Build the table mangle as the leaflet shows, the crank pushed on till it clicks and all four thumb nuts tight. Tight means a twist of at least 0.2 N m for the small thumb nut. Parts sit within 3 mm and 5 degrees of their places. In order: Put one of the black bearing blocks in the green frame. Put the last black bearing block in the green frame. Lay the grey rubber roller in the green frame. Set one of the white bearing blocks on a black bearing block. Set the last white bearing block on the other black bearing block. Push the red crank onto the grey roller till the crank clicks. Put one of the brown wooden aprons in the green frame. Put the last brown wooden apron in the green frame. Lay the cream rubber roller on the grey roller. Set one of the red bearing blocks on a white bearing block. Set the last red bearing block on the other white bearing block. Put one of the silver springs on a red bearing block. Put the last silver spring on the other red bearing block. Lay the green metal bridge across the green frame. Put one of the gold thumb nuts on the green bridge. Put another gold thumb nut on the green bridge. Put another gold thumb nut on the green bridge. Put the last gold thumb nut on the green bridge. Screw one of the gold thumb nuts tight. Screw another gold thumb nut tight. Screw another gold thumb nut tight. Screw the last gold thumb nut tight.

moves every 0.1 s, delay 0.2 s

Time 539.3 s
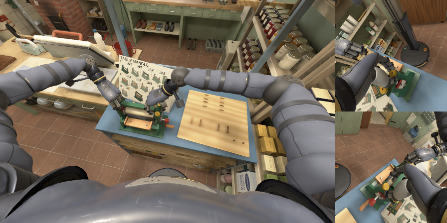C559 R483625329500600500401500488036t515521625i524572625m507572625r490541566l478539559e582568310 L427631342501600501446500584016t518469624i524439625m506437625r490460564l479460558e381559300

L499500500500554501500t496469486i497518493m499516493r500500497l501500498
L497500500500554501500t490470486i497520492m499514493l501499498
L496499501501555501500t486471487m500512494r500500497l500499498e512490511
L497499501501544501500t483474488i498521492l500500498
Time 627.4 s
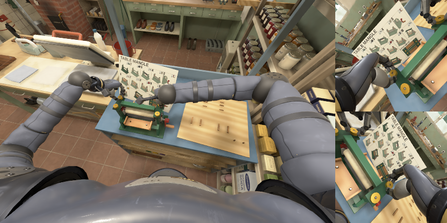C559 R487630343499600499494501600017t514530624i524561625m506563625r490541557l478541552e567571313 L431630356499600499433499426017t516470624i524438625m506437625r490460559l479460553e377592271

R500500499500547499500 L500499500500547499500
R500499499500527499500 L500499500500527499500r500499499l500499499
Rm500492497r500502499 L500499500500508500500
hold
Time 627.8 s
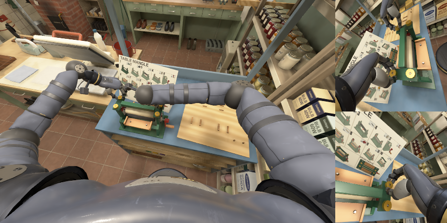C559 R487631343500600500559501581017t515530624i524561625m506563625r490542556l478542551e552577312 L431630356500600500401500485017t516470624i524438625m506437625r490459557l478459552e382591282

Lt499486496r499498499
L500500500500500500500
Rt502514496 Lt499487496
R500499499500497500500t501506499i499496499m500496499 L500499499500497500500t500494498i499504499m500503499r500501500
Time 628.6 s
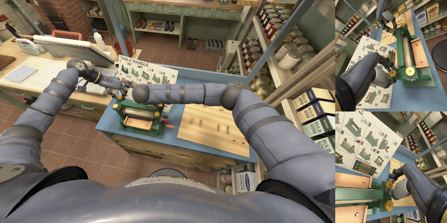C559 R487630343500600499552500585019t516529624i524563626m506564626r490543556l478542551e555576313 L431630356500600499403500477020t516471624i524437626m506436625r490458556l478458551e380591279

R501499499500451501500t500493500i500508500m500507500r500499502l500499501 L501499499501451500500t499506500i499493499m500494500r500501503l500501501e497513475
R502500500500450501500t500495500r500498506l501498505 L501500500501451500500m500495500r500501504l501502505e506520482
R501500501500449501500r500498504l500499503 L501501500500450500500i500495500r500501508l500501504
R501500501500452501500i499502500r500497504l501498505e530480495 L501501500500452500500m501498500l500501503
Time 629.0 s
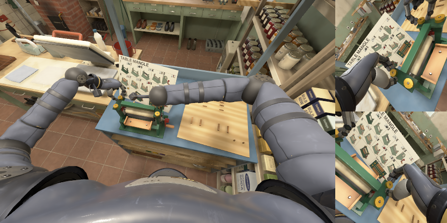C559 R487630343501600500483500599030t515524624i524569626m506569626r490543557l478542552e573568313 L431630356500600500442500419030t516476624i524431625m506431625r490459557l478459551e378596269

R501501500499457501500r500498504l501499504e517473499 L501501500500456500500l500500502
R500501500499462501500 L500502500500462500500r500500502
R500500502500478501500l500500502e501482502 L500502500499477501500r500500502l501500502
R500499502500493501500r500500502l500500501 L501501500499492501500
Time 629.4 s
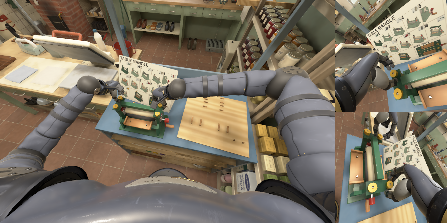C559 R487631342501600499424501564035t515522624i524572626m506572626r490539563l479539558e581558312 L431630356501600500508500400035t516478624i524428625m506428625r490460564l478460556e387606269

Ll500500502
Rr500501501 Ll500500502
Rr500501501 L500500499
hold
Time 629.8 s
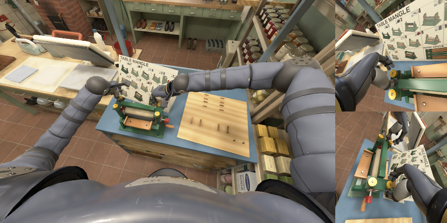C559 R487630343500600499416500554035t515522624i523572626m506572626r490539565l479539559e581555312 L431630356500600500521500402035t515478624i524428625m507428625r490460566l478460558e389607270

Rt500504501i500495500m500494500 Lt500496500i500505500m500504500l501501501
hold
Rt500504500i500495500m500494499 Li500505500m500504500
Rt500506500i500494500m500494500 Lt499497500i500505500m500504500
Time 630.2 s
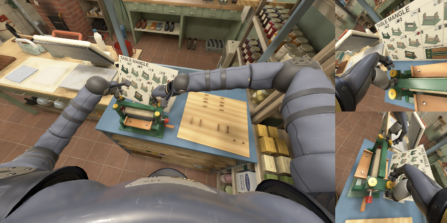C559 R487630343500600499416500554029t515524625i523569626m506568626r490540566l479539559e581555312 L431630356500600500521500402030t516475624i524431625m507431625r490460566l479461560e389607270

Rt500506500i500495500m500494500 Lt499497500i500505500m500504500
Rt500505500i500494500m500499500 Lt500497500i500505500m500504500
Rt500501500i500498500m500498499 Lt500496500i500506500m500504500
Rt500507498i500496499m500495498r500500499 Lt500501500i499501500m500505500
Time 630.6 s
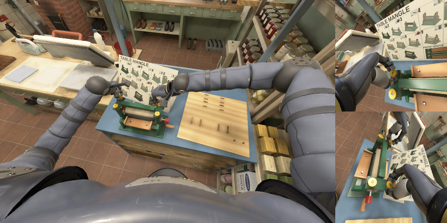C559 R487630343500600499416500554020t515529625i524563626m506564626r490540566l479539559e581555312 L431630356500600500521500402021t515472624i524437626m507436625r490460566l479461560e389607270

Rt501512496i499494498m500492497r500500497l500500497 Lt500497499i499502499m500501499
Rt501513496m500492497l501500497 Lt501490497i499505498m499503498r500500498l500499498
Ri499493498m500491497r500500497 Lt501484496i499508497m499505497r500500497l501500497
Rr500500497l501501498 Lt501489497i499506498m500504498
R500500499500510500500l501500498e501513498 L500500499500510500500t501489497i499507498m500505498r500500497l501500497
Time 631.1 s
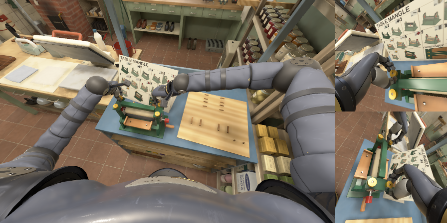C559 R487630343500600499416500554018t515530624i524562626m506564626r490540563l479539557e581555312 L431630356500600500521500402018t515471624i524438625m506437625r490460565l479461558e389607270

R500501499500527499500t501513496r500500497l500500498 L500500499500527500500r500500497
R500500499500540499500r500500497l500500498 L500500499500540500500l500500498
R500500499501547500500t502515496i498493498m499490497l500500498 L500500499500547499500t501487497i498508498m500506498r500500497l500500498
R500500499501550500500t502517495i498491497m499489496r500501498l500501498e470521504 L500500499499550499500t501485496i498509498m500507498l500500498
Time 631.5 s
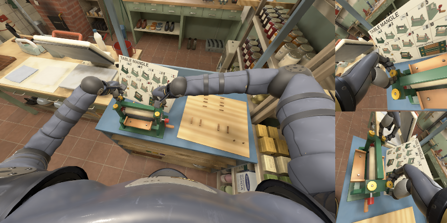C559 R487631343500600499440501580017t515530624i524562626m507563626r490540560l479540554e580563312 L431631356499600500485499401018t515470624i524438625m506437624r490460561l479461555e382601268

R500500499500550500500r500501498l500501498 L500500499500549499500r500499497l500499498
R500500500500549499500e458516504 L499500500500548499500i499509497m500508497l500499498
R500500500500550499500t503517495r499501499l500501499 L499500500500549499500r500499498
R500500500500552499500e453517498 L500500500500552499500
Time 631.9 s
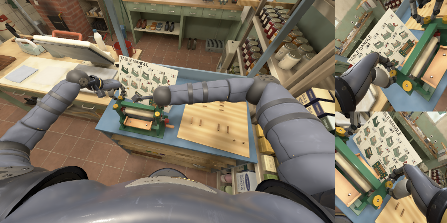C559 R487630343499600500511501599017t515530624i524562625m506563626r490541557l479541552e565572313 L431630356499600499422499437017t515470624i524438626m506437625r490459558l479460553e377592272

R500500499500539499500 L500500500500540499500i498509497r500499498l500499499
R500500499500518499500r500502499 L500500500500518499500
hold
Rt502515496i498493498m500492497 Lt499485495r499498499
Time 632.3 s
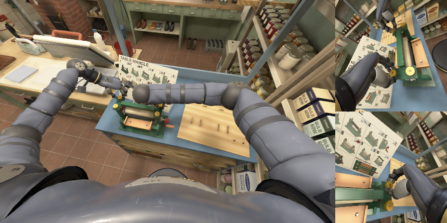C559 R487630343500600500561500579017t515530624i524562625m506562626r490542557l478541551e551577312 L431630356501600500401501487017t516470624i524438625m506437625r490458556l478459551e382591282

Rt501513496i498494498m500493497 Lt499486496m500507498r499499500l500499500
R500499499500496500500t500506499i499497499m500497499 L500499500500497500500t500493498i499504499m500503499
R500499499500492500500t500499500i501500500m500499500 L500498500500493501500t501500500i500499500m500500499r501501500l500501500
R500499500500479500500t500498500i500501500m500501500 L500499499500479501500t501502500i500498500m500499500r501501500l500501500
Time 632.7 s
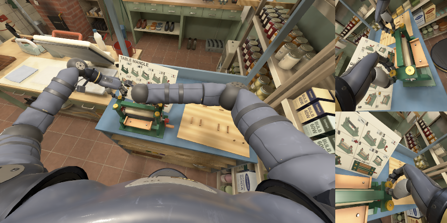C559 R487630343500600500560500580017t516530624i524563626m506563626r490543556l478541551e552577312 L431630356501600500401501486018t515470624i524438625m507437625r490457556l478458551e382591282

R500499500500462500500t500497500i500502500m500502500e533484504 L500499499500461500500t501503500i500497500m500498500
R500499499500452500500t500497500i500504500m500504500 L500499499500452500500t500504500i500497500m500497500e486501471
R501499499500451501500t499492500i500508500m500509500r500498502l500499501 L500499499500451500500t500506500i500492500m500493500r500501502l501500501e497513475
R501500499499451501500t499494500m500507499r500497504l500499503 L501500500500452500500i499492499m500494500r500501504l501501503
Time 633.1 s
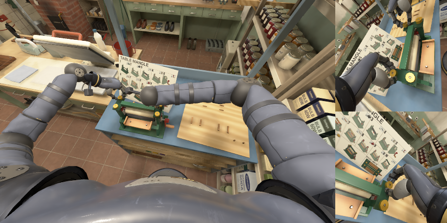C559 R487630343501600500513500599023t516527625i524565626m506565626r490543556l478541551e564571314 L431630356499600499421499439024t516473624i524434626m507434625r491458556l478459551e377591273

R501500500499451501500t499496500r500498507e537482495 L502500500500451500500t500503500i499495499r499501507e512521490
R501500501500452501500l501499506 L501500500500452500500l500501506
R501501501500455501500r500500504l501499504 L501501500500456501500t499501500i500501500l500501504
R500501500500460501500r500500502l500500503e509473501 L500502500500460501500r500500502l500501504
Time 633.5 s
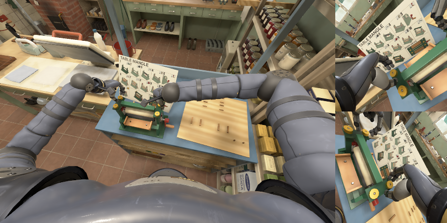C559 R487630342501600500443501582036t515521625i524572626m506572625r490540562l478540555e579564312 L431630356501600500482500402035t516477624i523428625m507428625r490460562l479460555e381600267

R500500502500475501500t500501500r500500502l500500502 L500502500500474501500r500500502l500500502
R500499502r500500502 Lr500500502
Ll501500501
L500500499499500500500r500500501
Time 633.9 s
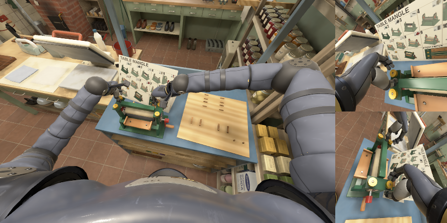C559 R487631343500600500416500554035t515522625i524572626m506572625r490540565l478540559e581556312 L430630356500600500521500402035t515478624i524428625m507428625r490460565l478461559e388607270

L501500499
Rt500504500i500495500m500497500l500500501 Lt500497500i500502500m500503500
Rt500506500i500494500m500495500 Lt500496500i500504500m500505500
Rt500506500i500494500
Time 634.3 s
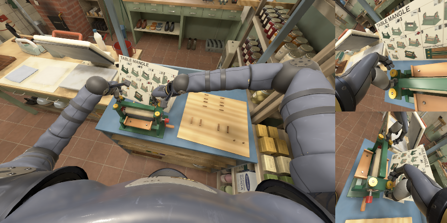C559 R487631343500600500416500554034t515522625i524571626m506572625r490540566l478539559e581556312 L431630356500600500521500402034t515478624i524429625m507428625r490460566l479461559e389607270

Rt500505500i500494500m500495500 L500500500t500497500i500504500m500505500
Rt500505500i500494500m500495500 Lt500497500i500504500m500505500
Rt500505500i500494500m500495500 Lt500497500m500505500
Rt500501499i499498499m500499499 Lt500497500i500504500m500505500
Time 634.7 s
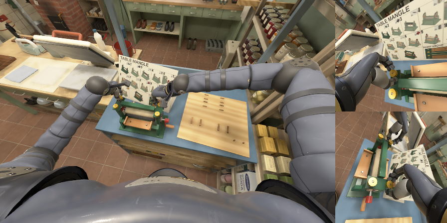C559 R487631343500600500416500554021t515529625i524563626m506566626r490540566l478540560e581556312 L431630356500600499521499402024t515473624i524434625m507435625r490460566l479461559e389607271

Rt501507497i499496498m500497498r500500499l501500499 Lt500497500i500504500m500499500
Rt501514495i498493497m500494497r500500497l501500497 Lt500501500i500504500
Rt502518495i498490497m500492497 Lt500497500i499500500m500503499
Rt501516495r500500497 Lt501491498i499503499m499507498r500500498l500500498
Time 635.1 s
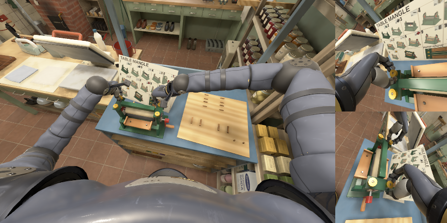C559 R487631343500600500416500554018t515530624i524562625m506565625r490540565l479540559e581556312 L431630356500600499521499402021t515472624i524437625m507435626r490460566l479461559e389607270

Rr500500497l501500498 Lr500500497
R500499500500502500500l501500498 L500500499500502500500t501490497i500505498m499507497l501500497
R500500500500516500500r500500497l500500498 L500500500500517500500r500500497
R500500500500533500500r500500497l500500498 L500500500500533500500t500490497r500500497l501499497
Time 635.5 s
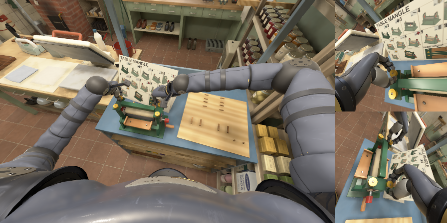C559 R487631343500600500417500555017t515531624i524562625m506564625r490540561l479540556e581556312 L431630356500600499520499402019t515470624i524437625m506437625r490460563l479461557e389606270

R500499500500543500500 L500500499500543499500t500489497
R500499500500549500500r500501497l500501498 L500500499500548499500t499488497i499506499m500507498r500500497l500500498
R500499501501551500500 L500500500500550499500t499486496i498507498m500509497l500500498
R501499500501549499500e461515505 L500500500500549499500r500499497l500500498
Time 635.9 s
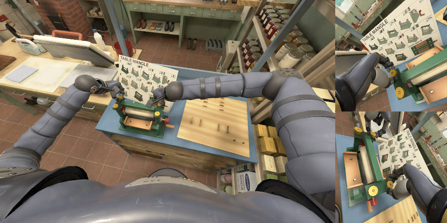C559 R487631343499600499463501593017t515531624i524562626m506564625r490540558l479540553e576567312 L431630356499600499460499408018t516470624i524437625m506437625r490460560l479460554e378596268

R501499500500548499500r499501499l500501498 L500500500500548499500i499507498l500499498
R501499500500550499500 L499500500500550499500r500499498
R501499500500549499500e456516497 L500500500500549499500
R501499499500531499500r500502499 L500500500500532499500
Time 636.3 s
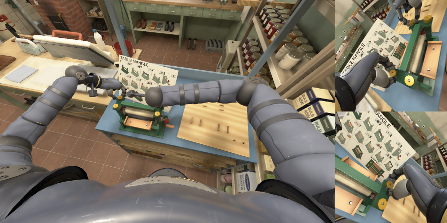C559 R487631343499600500537500593017t515531624i524562626m506564625r490541556l478541551e558575313 L431630356500600499408499460017t516469624i524437625m506437625r490459558l479460552e379591277

Lr500499499l500499499
L501499499500502500500
R501499499
Rt501512497i499493498m500495498 L500499500500499500500t499491498i499504499m500506498
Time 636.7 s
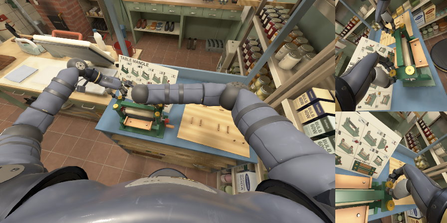C559 R487631343500600500561500579017t515531624i524562626m506564625r490543556l478541551e551577312 L431630356501600500401501487017t516470624i524438625m506437625r490458557l478459551e382591282

R501498499500495500500t500504499i500498499m500498499 L500499500500495501500t500497499i500501499m500502499
R501498499500487500500t500499500i500501500m500501500 L500498500500488501500t500501500i500499500m500499500
R501498500500472500500t500498500i500502500m500502500 L500499499500472500500t500502500i500498500m500498500
R501498500500457500500t499497500i499503500m500503500e538484503 L500499499500457500500t500503500i500497500m500497500
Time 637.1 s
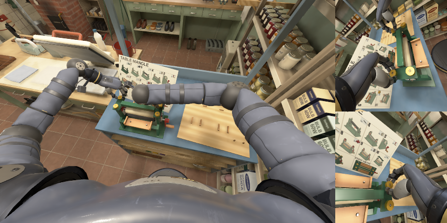C559 R487631343500600500554500584019t516530624i524563626m506565625r490543556l478541551e553576313 L431630356500600499402500479020t516471624i524437625m506436626r490458556l478459551e381591281

R501499499500451500500t499497500i500505500m500505500 L501499499500452501500t500504500i500496500m500496500e490505472
R502500499499450500500t499493500i500508500m500505500r500498504l500499504 L502499499500451500500t500506500i499493500m500493500r500500503l500500503e500515478
R501501499499450501500t500495500m500504500r500499504l500499503e541481496 L502500500500451500500m500495500r500501504l500501503
R501500500499451501500r500498507l501498506 L501501501500451500500i500496500r500501507l501502506e514522493
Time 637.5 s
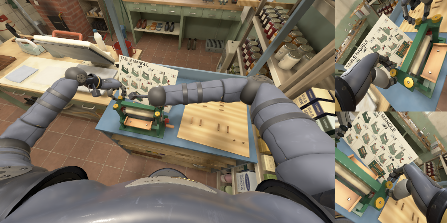C559 R487630343501600500488500599028t515525624i524568626m506570625r490543556l478541551e570569313 L431630356500600499439499421029t516475624i524432625m506431626r490458557l478459551e377594270

R501500500500453501500r500500504l500500503 L500501501500454501500i500499500
R500501499500456501500r500500504l500500503e515476499 L500502500500457501500t499501500r500501504l500500503
R500501500500465501500r500500502l500500502e505473502 L501501500500464501500r500500502l500500502
R500500501500482501500r500500502 L501501499500481501500r500500502l500500502
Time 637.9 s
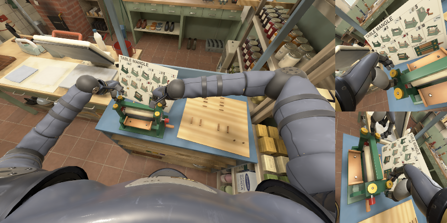C559 R487631342501600500426501567035t515522624i524572626m506572625r490541563l478540557e581559312 L431630356501600500504500400035t516478624i524428625m506428626r490459564l479460557e385604269

hold
R499499500500499501500r500499501l501500501
Rr500499501 L500500500499500500500
hold
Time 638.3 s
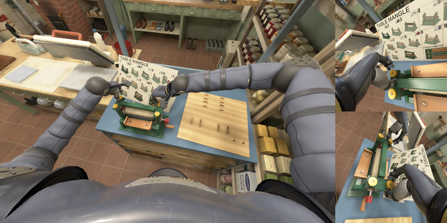C559 R487631343500600500416500554035t515522624i524572626m506572625r490541565l478540558e581555312 L431630356500600500521500402035t515478624i524428625m506428626r490459566l479460559e389606270

Rt500505500i500494500m500496500r500500501l500499501 Lt500496500i500504500m501506499
hold
Ri500494499m500496500 Lt500496500i500504500m500505500
Rt500504500i500493499m500496500 Lt500496500i500504500m500504500
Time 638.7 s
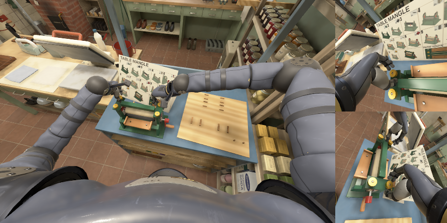C559 R487631343500600500416500554028t515525624i524568626m506569625r490540566l479539559e581556312 L431630356500600499521499402029t515476624i524431625m507433625r490459566l479460559e389606271

Rt500504500i500494500m500496500 Li500504500m500504500
Rm500496500 Lt500497500i500504500m500505500
Rt500504500i499501500m500496500 Lt500496500i500504500m499500500
Rt500509497i499495498m500496498r500500499l500501499 Li500504500m500499500
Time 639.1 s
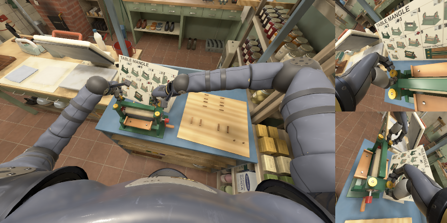C559 R487630343500600500416500554020t515529624i524562626m506565625r490540566l479539560e581556312 L431630356500600499521499402021t515472624i524436625m507436626r490459566l479460559e389606271

Rt502522492i498488496m500490496r500500497l501501498 L500500499t500501500i500505500
Rt503528489i497484495m500487494l501500497 Lt500496499i500502499m500504499
Rt502523491i497487495m500489495r500500497l501501497 Lt502482494i498508497m499511496r500500498l500500499
Rt502523491i497487495m499488495r500500497 Lt503473490i498512495m499514494r500500497l500500497
R501500500499507500500r500500497l500500498 L500500499500507500500l501500497
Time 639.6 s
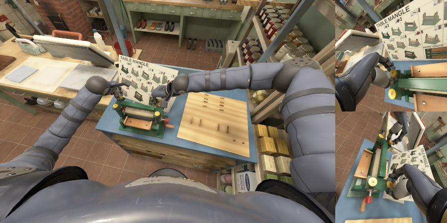C559 R487631343500600500416500554016t515531624i524561625m506564625r490540563l479539557e581556312 L431630356500600499521499402020t515471624i524437625m506436625r490459566l479460559e389606271

R501500500499524499500r500500497l500500498e499519498 L500500500500524500500t502476491i498512496m500512495r500500497
R500500500500538499500 L500500500500538500500r500500497l501499498
R500500500501545500500t503526490i498485495m500486494r500501497l500501498 L500500500500544499500t502473489i498513495m500514494l500500498
R500500500501548500500t503530488i498483494m500485494l500501498e473519504 L500500500500548499500t502470487i498515494m499515493r499500497l500500498
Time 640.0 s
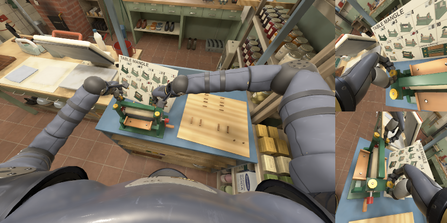C559 R487631343500600499426501567016t515532624i523562625m505564625r490540560l479540555e581559312 L431631356500600499505499400017t516469624i524438625m506437625r491460563l479460556e385604269

R500500500500549500500t504533486i497481493m500483493r500501498l500501498 L500500500500549499500t503467485i497517493m499517492l500500498
R500500500500548499500t504533485i496482493r500501498l500501498e461516504 L499500500500547499500r500499497l500499498
R501500500500548499500m500484492 L499500500500548499500l500499498
R501500501499551499500t505531486i496483493r499501499e455516499 L500500501500551499500r500499498l500499498
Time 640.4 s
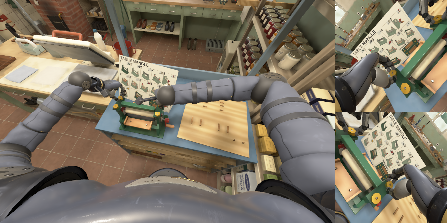C559 R487631343499600500497500600015t514532624i525560625m506563625r490541558l478541552e566571313 L431631356499600499432499427016t516469624i523438625m506437625r490460559l479460553e377592272

R501500500499545499500t504524491i497487495m500488495r499501499 L500499501500545499500
R501500499500524499500t504525490 L500499501500525499500
Rr500501499 L501499500500508500500t501468486r500499499l500499499
Rt504524491m499488495
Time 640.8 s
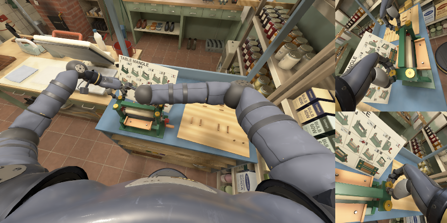C559 R487631343500600500560501580016t514531624i524561625m506563625r490542556l478542551e552577312 L431631356500600499401500485016t517468624i523438625m506438625r490459557l478459551e382591282

Rt504527489i497485494m499487494
Rt504530487i497483493m499485493
Rt504533485i496482492m500484492 Lt500468486m500516493r499499500
hold
